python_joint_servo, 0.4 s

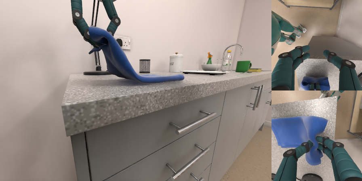R joints 140 14 -71 70 105 -102 -45, 414 166 1014, 6 -6 -100, -69 72 -9, 5, tips 0 -17 146, 12 5 147, -12 6 147. L joints 139 112 -71 138 -50 104 107, 282 298 1036, 0 0 -100, 71 70 0, 36, tips 0 27 145, 12 -26 146, -12 -26 147. Torso joints 375. Camera 185 22 950, 95 23 -22, 24 -97 0
right.servo_j([2.446, 0.240, -1.236, 1.223, 1.827, -1.772, -0.784])
right.gripper.move(0.005)
right.move_thumb(0.000, -0.017, 0.146)
right.move_index(0.012, 0.005, 0.147)
right.move_middle(-0.012, 0.006, 0.147)
left.servo_j([2.422, 1.946, -1.237, 2.415, -0.866, 1.821, 1.871])
left.gripper.move(0.036)
left.move_thumb(0.000, 0.027, 0.145)
left.move_index(0.012, -0.026, 0.146)
left.move_middle(-0.012, -0.026, 0.147)
torso.move(0.375)

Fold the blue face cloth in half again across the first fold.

right.servo_j([2.440, 0.253, -1.236, 1.229, 1.824, -1.773, -0.792])
right.gripper.move(0.000)
right.move_thumb(0.000, -0.004, 0.141)
right.move_index(0.012, -0.004, 0.143)
right.move_middle(-0.012, -0.005, 0.143)
left.servo_j([2.422, 1.945, -1.237, 2.415, -0.866, 1.820, 1.872])
left.move_thumb(0.000, 0.027, 0.146)
